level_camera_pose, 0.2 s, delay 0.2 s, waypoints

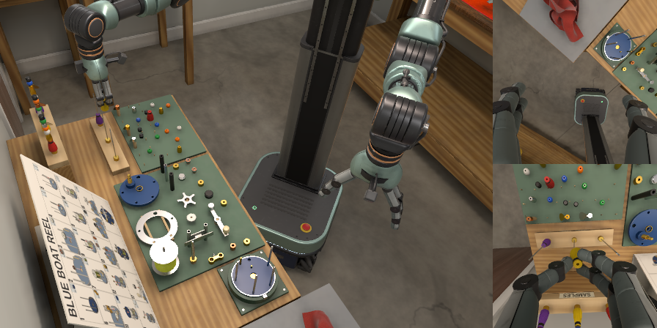R -337 826 942, 0 100 0, 48 0 -88, 3, tips 0 -10 146, 12 11 146, -12 9 147. L 277 696 518, 0 100 0, -92 0 39, 126, tips 0 75 145, 12 -74 147, -12 -74 147. Base. Camera 1007, 6 75 66, 100 -7 0
R416707485500600500548500412003t500500500i500500500m500500500 L569674380500600500408500539126t500500500i500500500m500500500 B500500500

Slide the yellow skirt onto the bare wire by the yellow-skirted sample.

R413707485500600500548500412000t500505498i500495498m500496498
